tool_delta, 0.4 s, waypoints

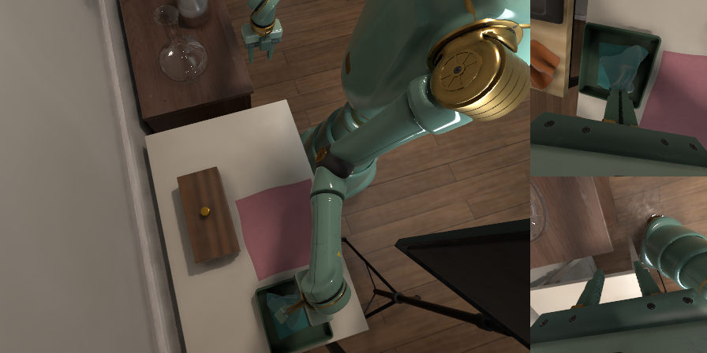R -13 778 631, -6 100 -2, 96 6 28, 50. L 101 780 -101, -8 97 -24, -27 21 94, 3. Base. Camera 1738, 0 96 28, 100 0 0

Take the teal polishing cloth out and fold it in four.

R500500500 L501524483499504501503 B500500500
